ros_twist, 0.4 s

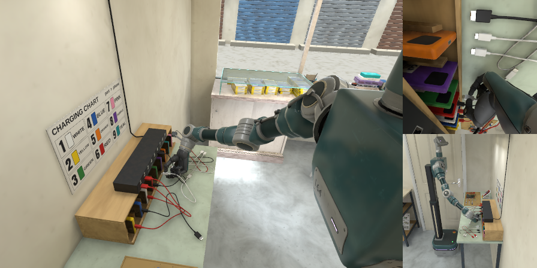R 515 -420 54, 53 84 -13, -19 -3 -98, 2, tips 17 34 107, 19 57 109, 7 45 65, -10 42 58, -22 41 52. Base. Camera 291 279 731, 9 -84 -54, -99 -12 3

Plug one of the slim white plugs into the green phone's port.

twist: {linear: {x: 0.001, y: -0.005, z: -0.002}, angular: {x: 0.00, y: 0.00, z: 0.00}}
gripper: {position: 0.000}
thumb: {thumb_x: 0.000, thumb_y: 0.000, thumb_z: 0.000}
index: {index_x: 0.000, index_y: 0.000, index_z: 0.000}
middle: {middle_x: 0.000, middle_y: 0.000, middle_z: 0.000}
ring: {ring_x: 0.000, ring_y: 0.000, ring_z: 0.000}
little: {little_x: 0.000, little_y: 0.000, little_z: 0.000}
cmd_vel: {linear: {x: 0.000, y: 0.000}, angular: {z: 0.000}}
